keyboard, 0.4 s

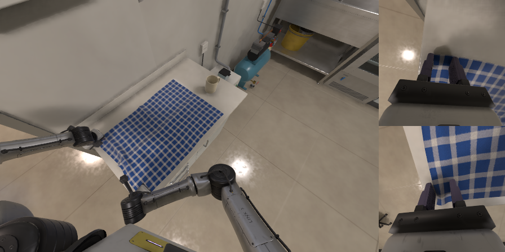R -233 678 -21, -23 94 25, 67 -3 74, 34. L -515 678 238, -25 94 23, 61 -3 79, 35. Base. Head 18 64. Camera 697, 0 90 44, 100 0 0

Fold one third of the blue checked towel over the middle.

R> x12 L> r1 x35
